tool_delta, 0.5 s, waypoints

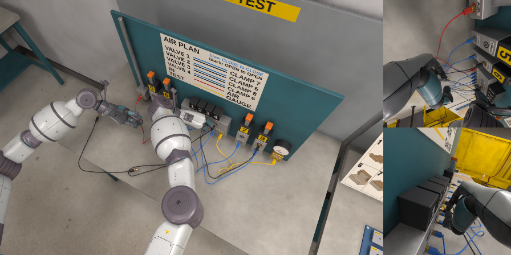R 34 1020 552, 40 90 15, 83 -30 -47, 0, tips 24 45 134, 27 70 136, 9 56 79. L -258 971 557, 95 3 -30, 3 -100 -2, 8, tips 24 -38 133, 26 -79 135, 9 -54 93. Base. Camera 1949, -3 88 47, 100 3 0

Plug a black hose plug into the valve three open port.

R508502502500500500500t506520489i504480486m500500500 L501499501500500500501t500500500i500500500m500500500 B500500500
